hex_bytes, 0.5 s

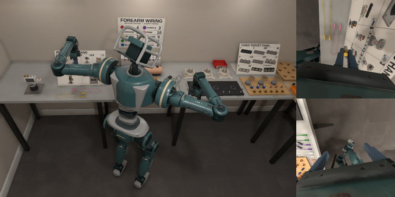R 396 1098 1116, 0 100 0, 29 0 -96, 110. L -515 1082 1451, 0 100 0, -5 0 100, 12. Base. Camera 2120, 4 71 71, 100 -6 0

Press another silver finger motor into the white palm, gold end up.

800800800800800800000CDD68E8077EA8077E7FFF800800800
